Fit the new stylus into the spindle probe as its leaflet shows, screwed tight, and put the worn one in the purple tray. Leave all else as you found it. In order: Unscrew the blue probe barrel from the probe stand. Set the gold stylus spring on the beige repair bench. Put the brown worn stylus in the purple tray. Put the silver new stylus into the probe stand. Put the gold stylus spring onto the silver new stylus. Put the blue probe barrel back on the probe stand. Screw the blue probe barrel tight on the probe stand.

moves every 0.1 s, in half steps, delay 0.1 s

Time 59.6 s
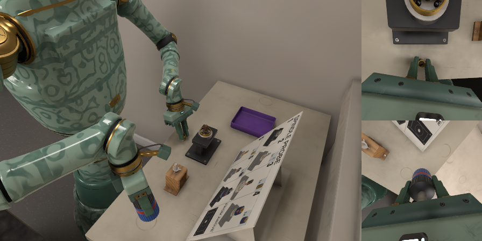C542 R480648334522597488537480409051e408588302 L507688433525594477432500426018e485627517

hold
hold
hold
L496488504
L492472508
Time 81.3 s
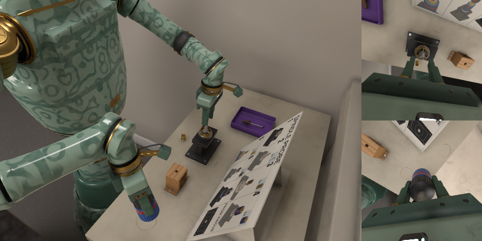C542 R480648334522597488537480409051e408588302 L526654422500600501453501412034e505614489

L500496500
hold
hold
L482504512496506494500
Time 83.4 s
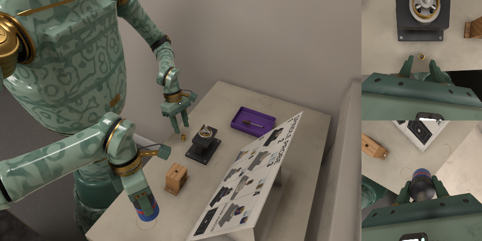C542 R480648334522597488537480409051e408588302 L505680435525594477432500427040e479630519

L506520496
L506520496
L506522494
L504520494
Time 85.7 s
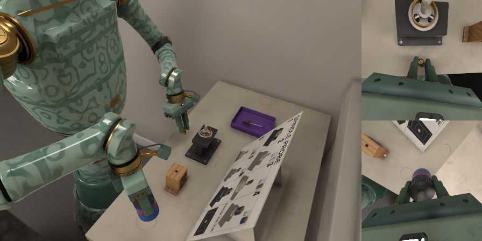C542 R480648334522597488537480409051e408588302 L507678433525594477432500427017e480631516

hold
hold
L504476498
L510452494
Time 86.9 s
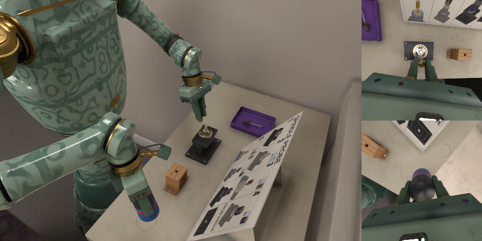C542 R480648334522597488537480409051e408588302 L524654423525594478435500424017e495624502

L522504486
hold
hold
hold
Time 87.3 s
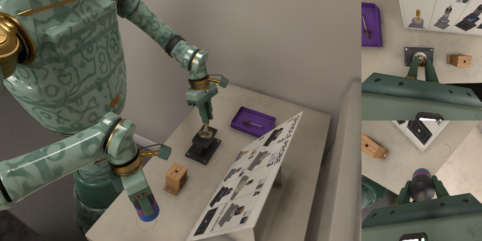C542 R480648334522597488537480409051e408588302 L527655421526594478435500424017e495624500

hold
L500508502
L500516502
L500518502
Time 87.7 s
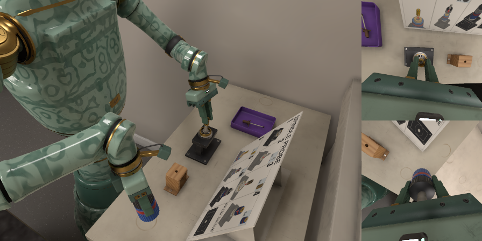C542 R480648334522597488537480409051e408588302 L527656421526594478435500424017e495624500

L498518500
L500518500
L500518500
L498518500
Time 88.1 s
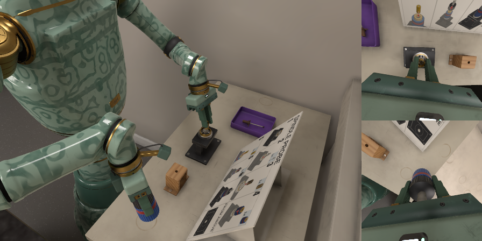C542 R480648334522597488537480409051e408588302 L527660421526594478435500424017e494625501

L498516500
L498510502
hold
hold
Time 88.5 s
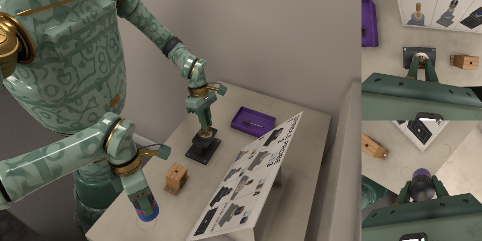C542 R480648334522597488537480409051e408588302 L527662421526594478435500424017e493626501

R514498528500498502500 L500506502500498502517
R528498556502494504500 L498502502
R540496576502492506500 L494482506
R544496590502490508500 L490452512e508492506
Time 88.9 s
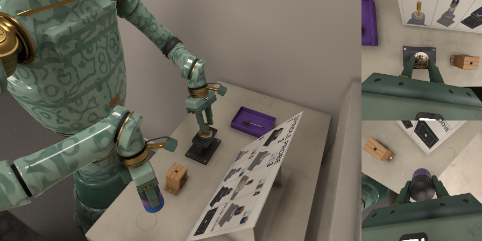C542 R484648342520597490540482410051e414591303 L526662421526594478436500423034e493626501

R546496594502490508500 L490434528500498500500
R548496598502490506500 L494430544500492500500
R548496598502490506500 L510452566502484500500
R546496596502490506500 L526478584502474502500
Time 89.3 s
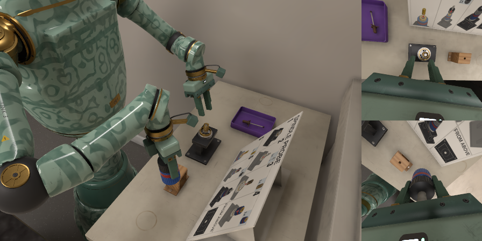C542 R496648366514599493548487414051e441595316 L526648431528594480441500419034e496621509

R546494596504490506500 L532490592500470502500e488480570
R546496594504490508500 L532494594500472500500e482482570
R546496594504490508500 L532496594502472500500e482476568
R546496596504490506500 L534496594502472500500e482472566
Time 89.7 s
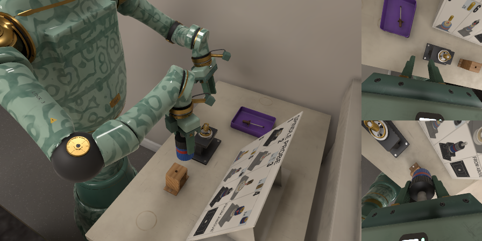C542 R506648385509600496555492417051e454595328 L532647449531594485458500409034e494618521

R548496596502490506500 L534494594502470500500e480470562
R546496594502488506500 L532494594502470500500e480468558
R546494594504490504500 L532494592500472500500e478466556
R546496590504490504500 L530496588500474500500
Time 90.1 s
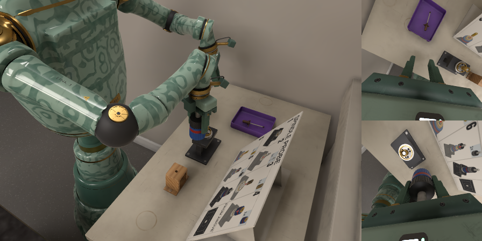C542 R517647406503600498562496421051e467595349 L540646470533594493479500402034e489611535

R538496576504492504500 L526496572502478500500
R528496556504494504500 L518496552502484500500
R516498528 L508496528500492500500
L502498508
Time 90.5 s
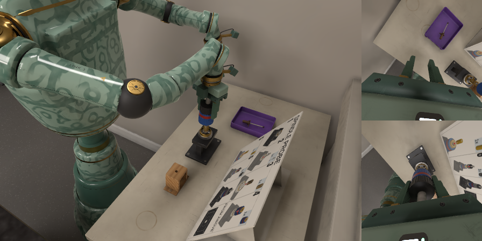C542 R524647421499600500566501425051e473593369 L545645484534594498494500400034e486604544

hold
R498498498
hold
hold
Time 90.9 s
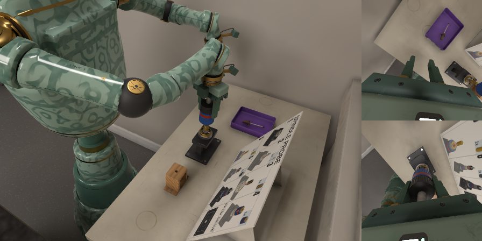C542 R524647421499600500566501425051e473593370 L545645485533594498494500400034e485604544

R500508500
R500516500
R500518500
R500518500
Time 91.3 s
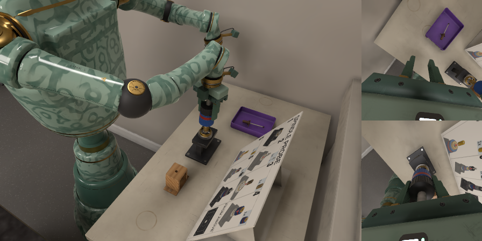C542 R525650421499600500566501425051e473594371 L545645485534594498494500400034e485604544

R500520500
R498520500
R498518500
R500518500
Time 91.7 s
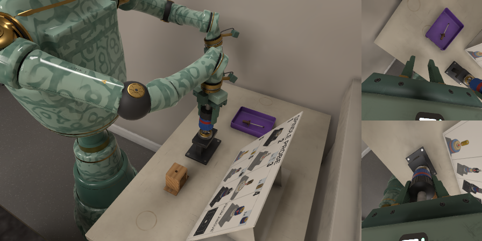C542 R525655421499600500566501425051e472597372 L545645485534594498494500400034e485604544

R500520500
R498520500
R498518502
R500516500
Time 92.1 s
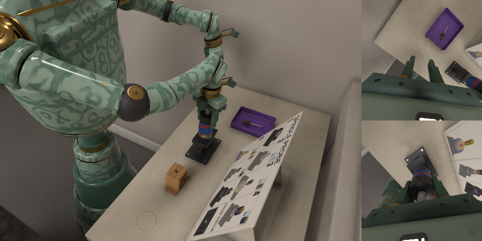C542 R525660421499600500566501425051e471599373 L545645485534594498494500400034e485604544

R500510500
hold
R498510498
hold
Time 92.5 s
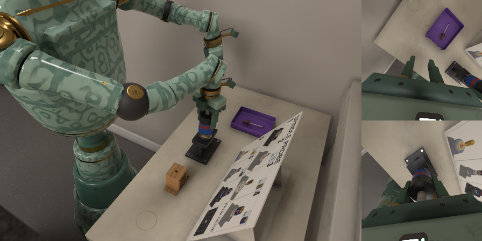C542 R525660422500600499566500425051e471599374 L545645485534594498494500400034e485604544

hold
R498510496502544502500
R500510496502588502500
R498510494500604502500
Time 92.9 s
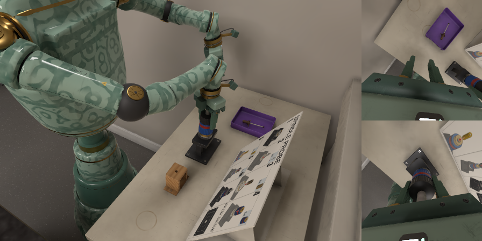C542 R525660421500600500548500412051e471599374 L545645485534594498494500400034e485604544

R496508498500606500500
R498504500502606500500
R498504502500604500500
R498504502500602500500
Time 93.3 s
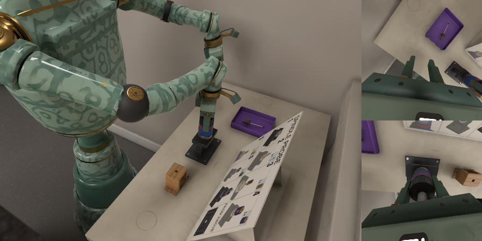C542 R525661420500600500470500405051e471599373 L545645484534594498494500400034e485604544

R498504502500604500500
R498504504500604500500
R498504504502606500500e502494498
R498502504502604500500
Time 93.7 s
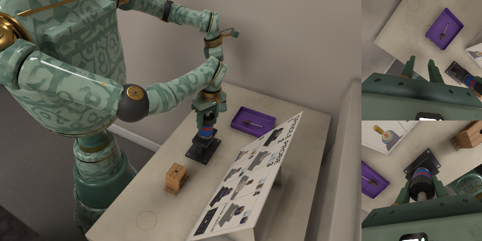C542 R525661420500600499411499455051e471599373 L545645484534594498494500400034e485604544

R498502506500604500500
R498502506500604500500
R500500506502604500500
R500500506502604498500
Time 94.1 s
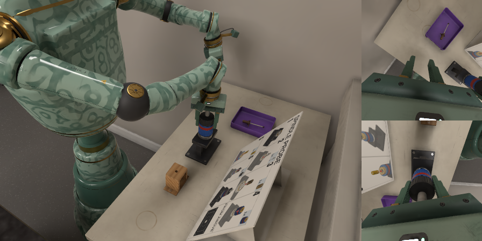C542 R524661420499600499405499532051e472597373 L545645484534594498494500400034e485604544

R500500506502604498500
R502498506500604498500
R502498504500604498500e506490498
R502498504500604498500
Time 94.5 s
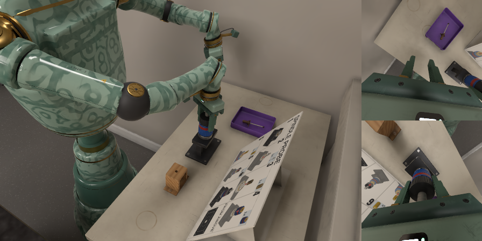C542 R524661420499600500456500590051e472597372 L545645484534594498494500400034e485603544

R502498504500604498500
R502498504500604498500
R504498502498606498500
R504498502498604498500
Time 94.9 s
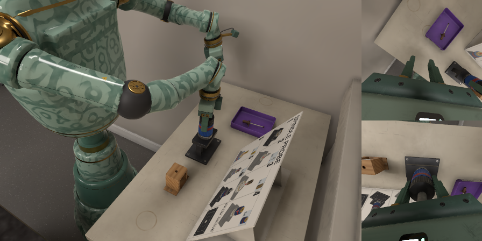C542 R524661421499600500534500594051e473595371 L545645485534594498494500400034e485604544

R502498500498604500500
R502498500498604500500
R502500500498596500515
R502500498498560500511
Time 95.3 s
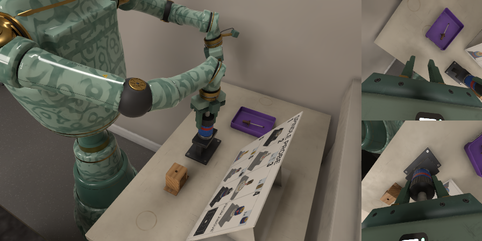C542 R524661421500600500591500543051e473594371 L545645485534594498494500400034e485604544

hold
R498500500500504500500
R498498500500494500500
R500498498500458500500e502496500
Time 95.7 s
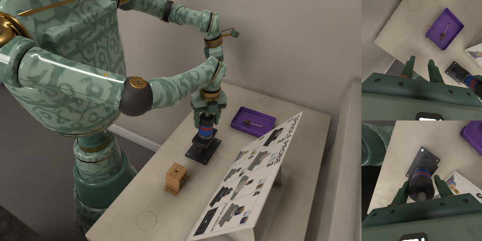C542 R524661421500600500596500526062e473593372 L545645485534594498494500400034e485604544

R500500498500418500500
R500500500500402500500
R500498500500402500500
R498498500500400500500
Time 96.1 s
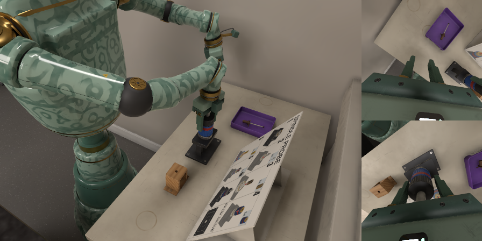C542 R525661421500600500564500577062e473594372 L545645485534594498494500400034e485604544

R498500500500400500500
R500500500500400500500
R500500500500400500500
R500500500500402500500
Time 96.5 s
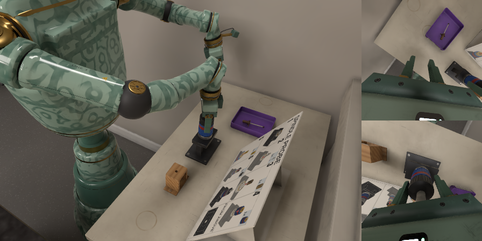C542 R524661421500600500482500598062e472596372 L545645485534594498494500400034e485604544

R498500500500402500500
R498498500500400500500
R500498500500400500500
R500500500500400500500
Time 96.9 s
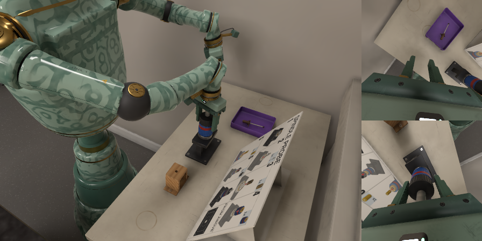C542 R524661421499600500425499566062e472597372 L545645485534594498494500400034e485604544

R500500500500400500500e500498500
R500498500500400500500
R498498500500400498500
R498500500500400498500
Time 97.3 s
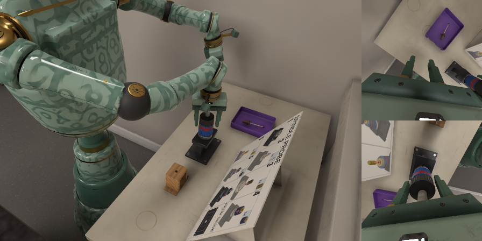C542 R525661421499600500400499495062e472597373 L545645485534594498494500400034e485604544

R500500500500402500500
R500500500500402500500
R500498500500400500500
R500498500500400500500
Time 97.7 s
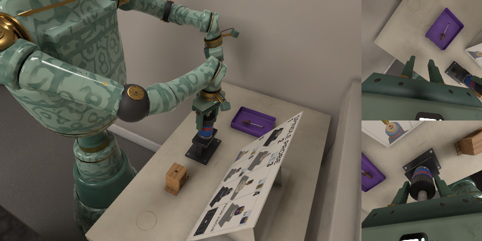C542 R524661421499600500432500427062e471599373 L545645485534594498494500400034e485604544

R498500500500400500500
R498500500500400500500
R500500500500402500500
R500498500500400500500
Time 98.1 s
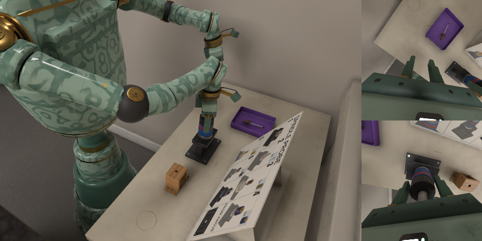C542 R524661421499600500512500401062e471600374 L545645485534594498494500400034e485604544

R498498500500408498500
R498500500502444498500
R500500500500482500500
hold
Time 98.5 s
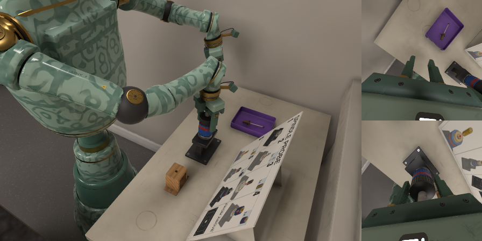C542 R524661421500600500554500416062e470601374 L545645485534594498494500400034e485604544

R500498500500500500479
hold
hold
hold
R498500500502508500500e502494498
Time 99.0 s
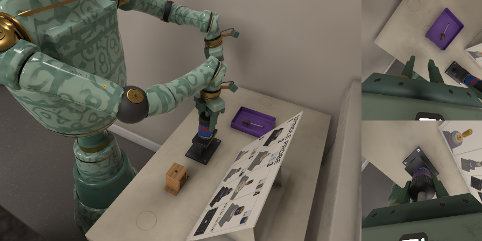C542 R525661421500600499554500416051e470601374 L545645485534594498494500400034e485604544

R498500500502544500500e502492496
R498500500502580500500
R498500502502596500500
R498500502502600500500
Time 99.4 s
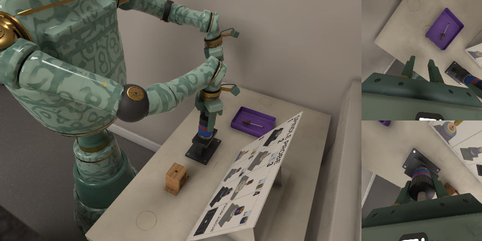C542 R525661421500600499524500403051e471599373 L545645485533594498494500400034e485604544

R498500502502600500500
R498500502500600500500
R498500504500600500500
R498500504500600498500
